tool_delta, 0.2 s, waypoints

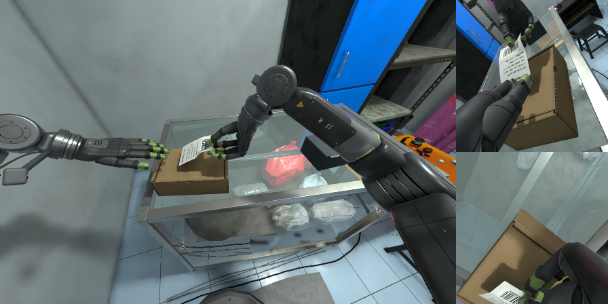R -53 278 320, -94 34 -2, 34 94 1, 0, tips 15 40 124, 21 51 126, 4 53 125, -12 47 122, -28 49 110. L -272 338 272, 19 98 8, -91 20 -36, 30, tips 55 -104 75, 27 -144 97, 5 -153 102, -18 -145 98, -40 -123 85. Base. Head 8 32. Camera 424, -2 69 72, 100 3 0

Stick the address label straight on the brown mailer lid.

R501495521500496499500t502506498i499495498m500498499r500500500l500500500 L500500500500500500499t500500500i500500500m500500500r500500500l500500500 B500500500
